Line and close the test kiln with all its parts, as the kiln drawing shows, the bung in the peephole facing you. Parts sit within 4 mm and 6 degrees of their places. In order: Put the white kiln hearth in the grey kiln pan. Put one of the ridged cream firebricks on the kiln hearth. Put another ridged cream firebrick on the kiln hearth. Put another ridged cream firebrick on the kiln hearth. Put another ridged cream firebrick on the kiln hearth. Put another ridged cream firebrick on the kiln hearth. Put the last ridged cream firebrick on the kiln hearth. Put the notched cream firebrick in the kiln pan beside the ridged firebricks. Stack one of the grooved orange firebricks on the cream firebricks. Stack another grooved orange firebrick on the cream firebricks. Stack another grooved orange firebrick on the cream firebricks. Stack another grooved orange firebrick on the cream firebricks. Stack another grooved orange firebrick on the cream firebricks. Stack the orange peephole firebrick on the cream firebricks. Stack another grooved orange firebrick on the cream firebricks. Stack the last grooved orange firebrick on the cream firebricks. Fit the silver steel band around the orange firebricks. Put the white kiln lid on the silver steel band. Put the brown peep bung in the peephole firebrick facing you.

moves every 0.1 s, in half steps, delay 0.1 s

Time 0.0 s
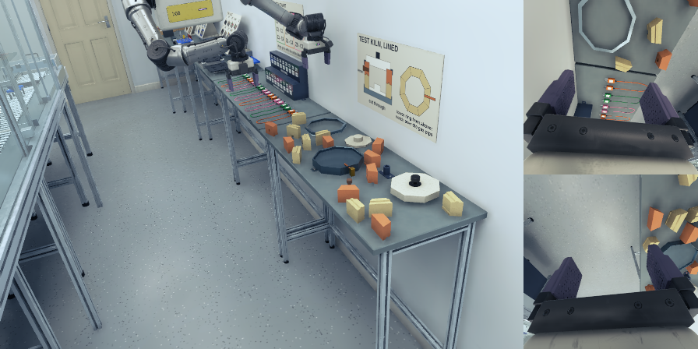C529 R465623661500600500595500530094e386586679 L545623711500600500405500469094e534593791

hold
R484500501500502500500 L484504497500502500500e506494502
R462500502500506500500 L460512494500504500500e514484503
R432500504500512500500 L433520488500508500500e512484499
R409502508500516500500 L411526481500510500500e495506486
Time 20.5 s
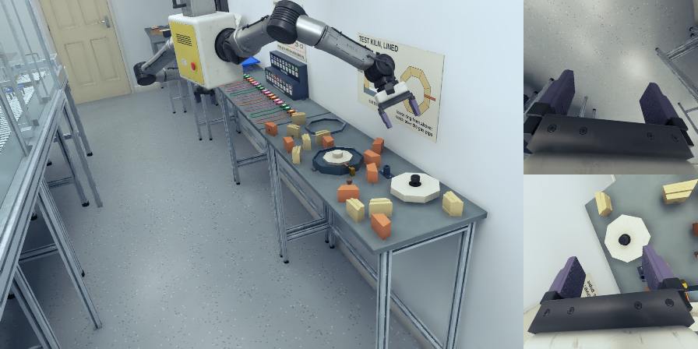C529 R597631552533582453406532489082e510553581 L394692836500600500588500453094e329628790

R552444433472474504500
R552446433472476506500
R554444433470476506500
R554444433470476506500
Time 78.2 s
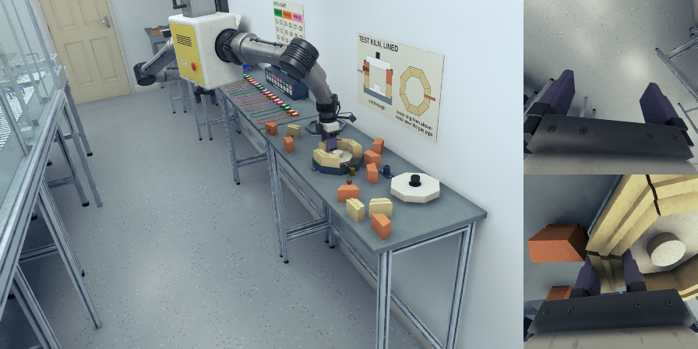C529 R545685631500600500531500405032e518581580 L394692836500600500588500453094e329628790

R498502502500500500515
R498502502500500500512
hold
hold
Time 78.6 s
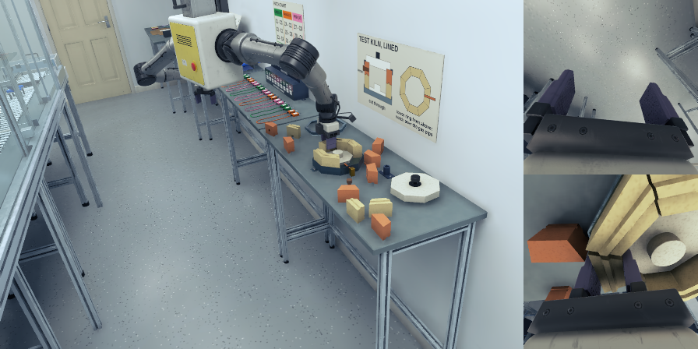C529 R545685631501600500532500405034e518581580 L394692836500600500588500453094e329628790

R498500500
hold
R500496498
R500474500
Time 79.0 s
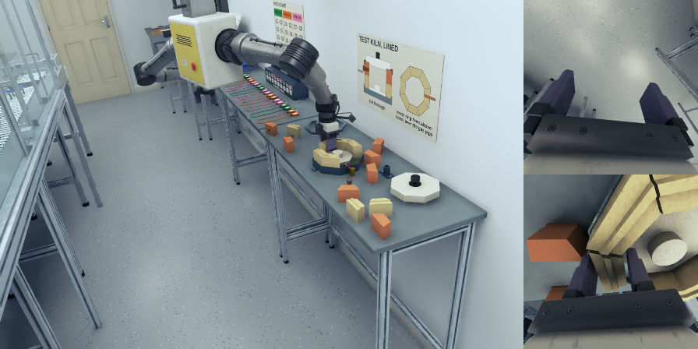C529 R545685631500600500532500405044e518581580 L394692836500600500588500453094e329628790

R500452494500502500500
R504450464498514500500
R506464432494528498500
R503480412492536498500e467448488
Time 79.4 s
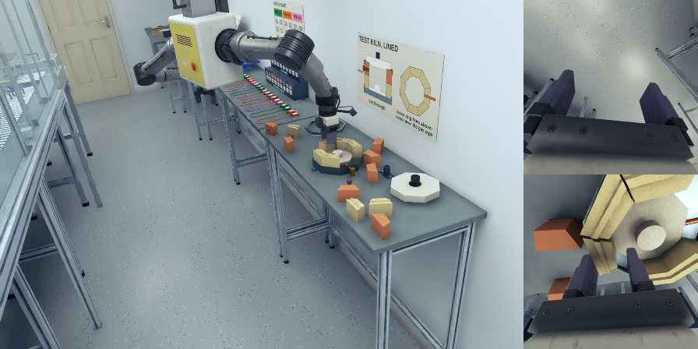C529 R545675624501600498522498402044e513571578 L394692836500600500588500453094e329628790

R502492406494538498497e469458490
R504496406494538496507
R506498406492538496500
R508498406492538494500
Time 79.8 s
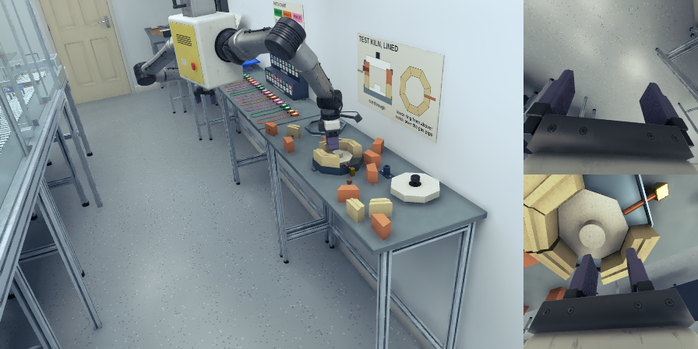C529 R546674604503600493493493400041e507563576 L394692836500600500588500453094e329628790

R506500408494538494500
R506498408494536494500
R506496408492536494500
R506494406492538494500e484494495
